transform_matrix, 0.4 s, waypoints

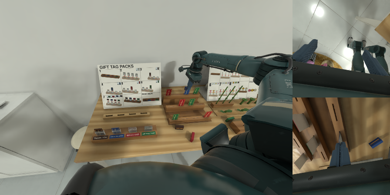R 448 -559 130, 0 0 -100, 92 -39 0, 0. L 352 378 213, 0 0 -100, 0 -100 0, 110. Base. Head -28 42. Camera 103 -40 534, 65 -35 -67, -47 -88 0
right matrix: 0.387 0.922 0.001 0.448 0.922 -0.387 -0.004 -0.559 -0.003 0.002 -1.000 0.130; gripper: 0.000
left matrix: 1.000 0.000 0.002 0.352 0.000 -1.000 -0.002 0.378 0.002 0.002 -1.000 0.213; gripper: 0.110
base: 0.000 0.000 0.000
head: -0.490 0.734

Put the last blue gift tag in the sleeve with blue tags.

right matrix: 0.386 0.922 0.001 0.446 0.922 -0.386 -0.004 -0.544 -0.003 0.003 -1.000 0.200
left matrix: 1.000 0.000 0.002 0.352 0.000 -1.000 -0.003 0.378 0.002 0.003 -1.000 0.213
